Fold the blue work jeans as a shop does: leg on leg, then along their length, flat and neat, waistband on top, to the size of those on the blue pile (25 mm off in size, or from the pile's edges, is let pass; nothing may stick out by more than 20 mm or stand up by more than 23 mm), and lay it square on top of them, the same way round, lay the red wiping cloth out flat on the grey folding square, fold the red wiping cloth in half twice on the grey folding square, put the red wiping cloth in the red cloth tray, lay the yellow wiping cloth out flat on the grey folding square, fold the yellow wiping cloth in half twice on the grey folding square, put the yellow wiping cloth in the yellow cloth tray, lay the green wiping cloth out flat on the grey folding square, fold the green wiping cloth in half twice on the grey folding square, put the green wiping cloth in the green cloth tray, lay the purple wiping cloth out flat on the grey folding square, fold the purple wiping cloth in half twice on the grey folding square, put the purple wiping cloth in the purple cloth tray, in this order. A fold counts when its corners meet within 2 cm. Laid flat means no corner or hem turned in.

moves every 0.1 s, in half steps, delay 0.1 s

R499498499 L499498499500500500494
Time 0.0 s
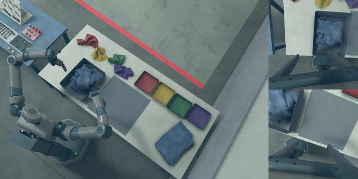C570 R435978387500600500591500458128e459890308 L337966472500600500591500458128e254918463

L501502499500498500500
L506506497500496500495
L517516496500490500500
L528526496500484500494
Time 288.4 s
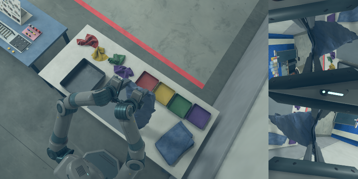C570 R528774348546566560528425560009e513795257 L503778365549565558472575440007e413797330

hold
hold
hold
hold
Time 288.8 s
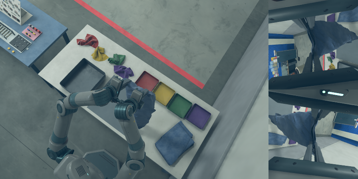C570 R528774348546566560528425560009e513795257 L503778365549565558472575440007e413797330

hold
hold
hold
hold
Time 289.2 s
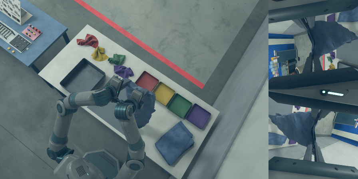C570 R528774348546566560528425560009e513795257 L503778365549565558472575440007e413797330

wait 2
R497494494500500497500 L497496494499500499500
R495490493501500496500 L495494493498500496500e496498499
R495486490501500493500 L494492492498500493500
R494482489501500490500 L492490490500500492500
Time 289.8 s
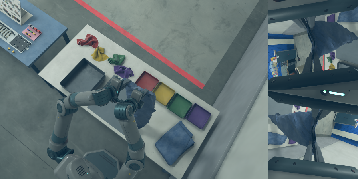C570 R528774348546566560528425560009e513795257 L503778365549565558472575440007e413797330

R491480489501498487500 L491490489499498489500
R490478488501498487500e487490494 L492490488501498487500
R491478489501498487500 L492490488499498486500
R491478489501498487500 L494490489501500487500
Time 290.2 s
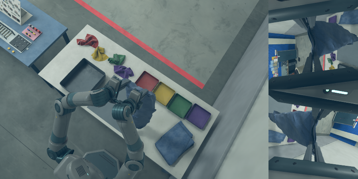C570 R527772347549563560524424561009e512794256 L502777364552563558477576439007e409797331

R492480490499500489495 L494490489499500489500
R494484492501500490500
hold
hold
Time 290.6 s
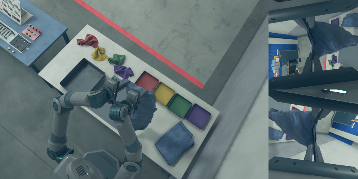C570 R526769347552561560519423561007e510793255 L501776363556559558481577439007e407797333

hold
hold
hold
hold
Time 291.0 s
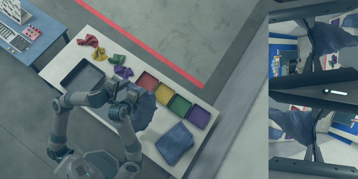C570 R526769347553560560518423561007e510793255 L501776363556559558482577439007e406797333

hold
hold
hold
hold
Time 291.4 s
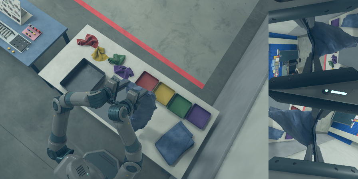C570 R526769346553560560518423561007e510793255 L501776363556559558482577439007e406797333

hold
hold
hold
hold
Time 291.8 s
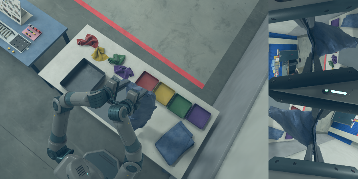C570 R526769347553560560518423561007e510793255 L501776363556559558482577439007e406797333

hold
hold
hold
hold
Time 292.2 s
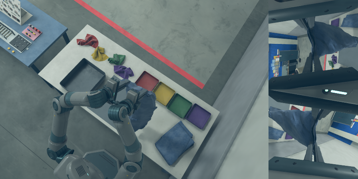C570 R526769347553560560518423561007e510793255 L501776363556559558482577439007e406797333

hold
hold
hold
hold
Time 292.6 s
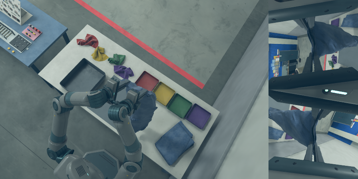C570 R526769346553560560518423561007e510793255 L501776363556559558482577439007e406797333

hold
hold
hold
hold
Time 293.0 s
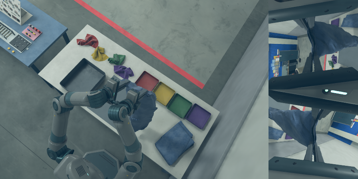C570 R526769346553560560518423561007e510793255 L501776363556559558482577439007e406797333

hold
hold
hold
hold
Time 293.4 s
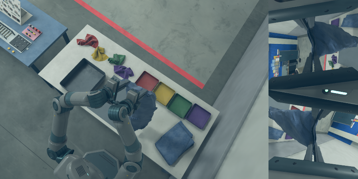C570 R526769347553560560518423561007e510793255 L501776363556559558482577439007e406797333

hold
hold
hold
hold
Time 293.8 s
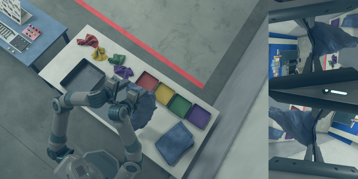C570 R526769347553560560518423561007e510793255 L501776363556559558482577439007e406797333

hold
hold
hold
hold
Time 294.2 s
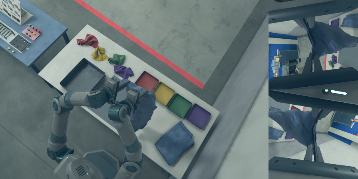C570 R526769347553560560518423561007e510793255 L501776363556559558482577439007e406797333

hold
hold
hold
hold
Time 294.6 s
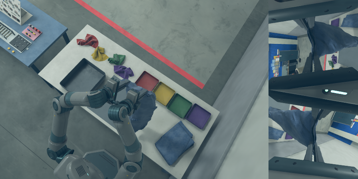C570 R526769346553560560518423561007e510793255 L501776363556559558482577439007e406797333

hold
hold
hold
hold
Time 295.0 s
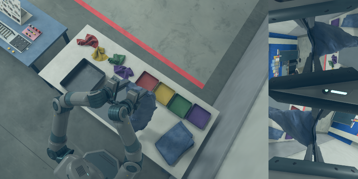C570 R526769346553560560518423561007e510793255 L501776363556559558482577439007e406797333

hold
hold
hold
hold
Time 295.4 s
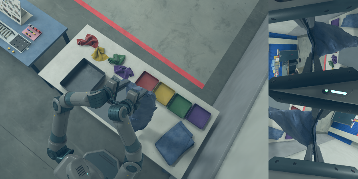C570 R526769346553560560518423561007e510793255 L501776363556559558482577439007e406797333

hold
hold
hold
hold
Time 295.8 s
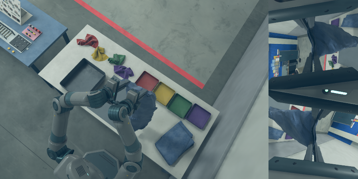C570 R526769347553560560518423561007e510793255 L501776363556559558482577439007e406797333

hold
hold
hold
hold
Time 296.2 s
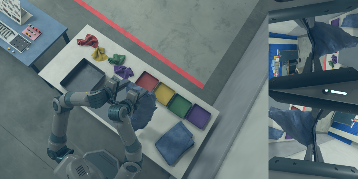C570 R526769347553560560518423561007e510793255 L501776363556559558482577439007e406797333

hold
hold
hold
hold
hold
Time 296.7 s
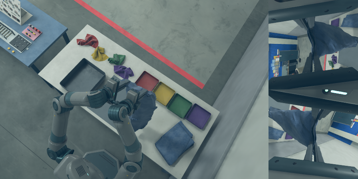C570 R526769347553560560518423561007e510793255 L501776363556559558482577439007e406797333

hold
hold
hold
hold
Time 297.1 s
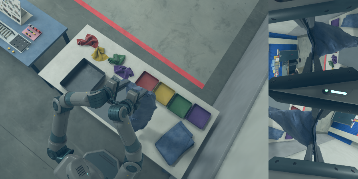C570 R526769347553560560518423561007e510793255 L501776363556559558482577439007e406797333

hold
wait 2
R497496492 L497496492
R498496487500498500500 L495496487500498500500
R498496482501498501500 L495498479501498501500
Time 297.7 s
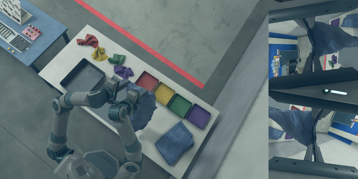C570 R526769346553560560518423561007e510793255 L501776363556559558482577439007e406797333

R499498475503496503500 L495498473501496501500
R500498467503496503500 L497498465502496504500
R500500462503496506500 L497496459502496504500
R501502455503496506500 L498496452502496507500
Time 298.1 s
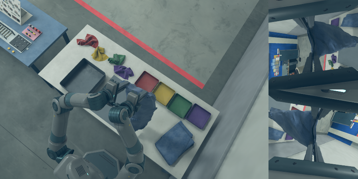C570 R526769344551560561518422560007e513793252 L501776360554559559482577439007e407796332

R499502450505494507500 L496496448503494508500
R499504445505494507500e552502458 L497496443503494508500
R499504442503492508500e551498450 L496496439503494508500
R499506439503492508500 L497496435503494508500
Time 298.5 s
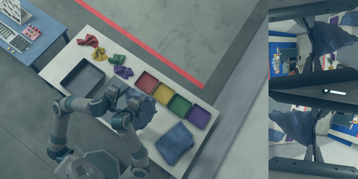C570 R526770338548561564520422559007e521794247 L501776353550561561480577440007e409794327

R499506436503492508500e550500443 L496496434505492510500
R497508438503492508500e545500438 L496496434505492510500
R497506438505494510500 L494498435505492510500
R497506441503494511500 L491498435503494508500e512480448
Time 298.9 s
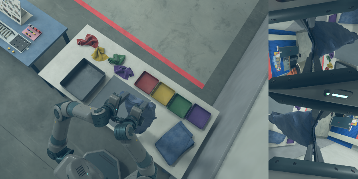C570 R527771329542561567521422559007e529794238 L501776343545562565479578441007e412791321

R497506441503492511500 L490496437503494508500e505476445
R496506445503492508500 L489496441503494508500
R496504448503492508500 L489496444503494508500
R496504451505494507500e531510463 L492496447503494508500
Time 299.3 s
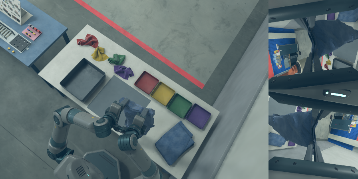C570 R527773320536562569523422558007e535795230 L500775334540563567477578441007e413788312

R495502455502496507500 L492496452503494506500
R495500461503496506500e517502461 L494496459503494506500
R494500468502496504500 L491496465
R493498478e510500471 L490496475502498504500
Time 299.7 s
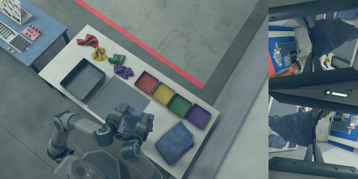C570 R527774313532563571525422557007e540796224 L500775326535563569475578442007e416786306

R492500485500498503500 L489496482
R493498493
hold
hold
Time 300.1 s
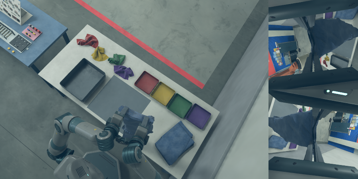C570 R527774310530563572525422558007e541796220 L499775323533563570474577442007e417785303

hold
hold
hold
hold
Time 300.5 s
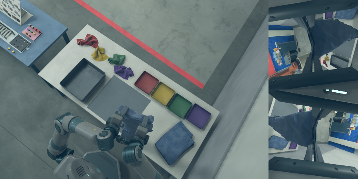C570 R527774310530563572525422558007e541796220 L499775323533564570474577442007e417785303

hold
hold
hold
hold
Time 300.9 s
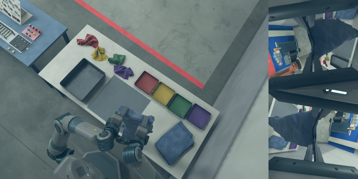C570 R527774310530563572525422558007e541796220 L499775323533563570474577442007e417785303

hold
hold
hold
hold
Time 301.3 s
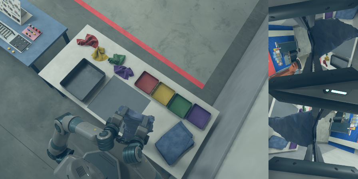C570 R527774310530563572525422558007e541796220 L499775323533564570474577442007e417785303

hold
hold
hold
hold
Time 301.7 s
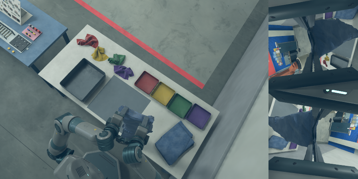C570 R527774310530563572525422558007e541796220 L499775323533563570474577442007e417785303

hold
hold
hold
hold
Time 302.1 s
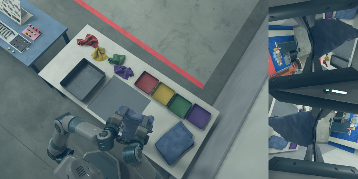C570 R527774310530563572525422558007e541796220 L499775323533563570474577442007e417785303

hold
hold
hold
hold
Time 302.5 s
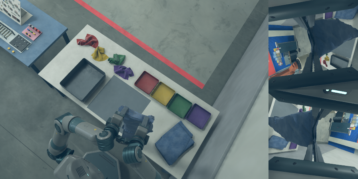C570 R527774310530563572525422558007e541796220 L499775323533563570474577442007e417785303

hold
hold
hold
hold
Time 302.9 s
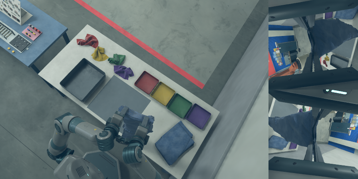C570 R527774310530563572525422558007e541796220 L499775323533563570474577442007e417785303

hold
hold
hold
hold
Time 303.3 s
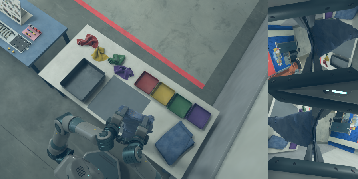C570 R527774310530563572525422558007e541796220 L499775323533563570474577442007e417785303

hold
hold
hold
hold
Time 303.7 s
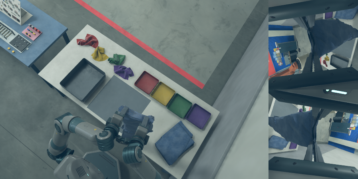C570 R527774310530563572525422558007e541796220 L499775323533563570474577442007e417785303

hold
hold
hold
hold
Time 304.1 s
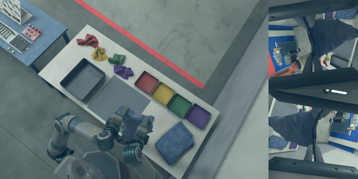C570 R527774310530563572525422558007e541796220 L499775323533563570474577442007e417785303

hold
hold
hold
hold
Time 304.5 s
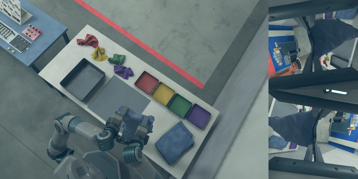C570 R527774310530563572525422558007e541796220 L499775323533563570474577442007e417785303

hold
hold
hold
hold
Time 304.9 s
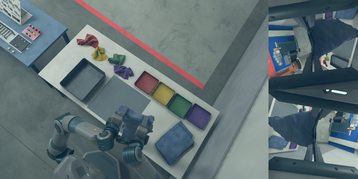C570 R527774310530563572525422558007e541796220 L499775323533563570474577442007e417785303

hold
hold
hold
hold
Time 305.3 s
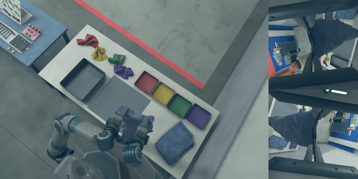C570 R527774310530563572525422558007e541796220 L499775323533563570474577442007e417785303

hold
hold
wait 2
B500500499
B503500493
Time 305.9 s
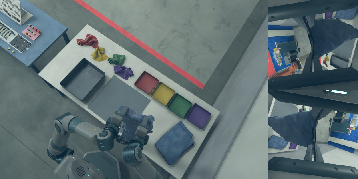C570 R527774310530563572525422558007e541796220 L499775323533563570474577442007e417785303

B508501483
B514501471
B518502459
B523502448
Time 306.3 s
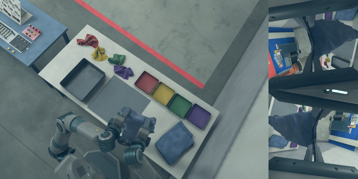C570 R531774307533563570528422556007e542796217 L504775321536563568472577443007e422785305

B528502439
B531502432
B533502426
B535502421
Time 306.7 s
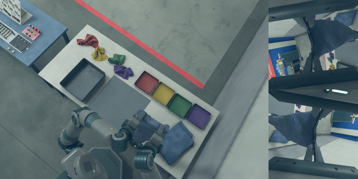C570 R551774297544563564537423551007e545796206 L526775315547563561463577449007e442785313

B537502419
B536502418
B536501420
B534502424
